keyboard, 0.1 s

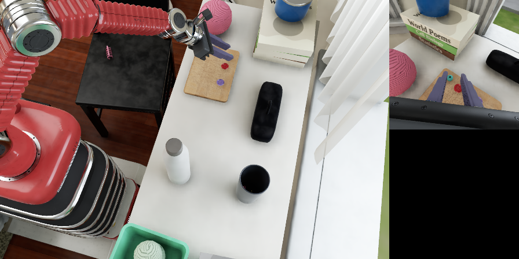R 104 1041 725, 68 72 13, 20 0 -98, 35. Camera 1113, -1 92 38, 100 1 0

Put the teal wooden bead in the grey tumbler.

> d1 f4 w2
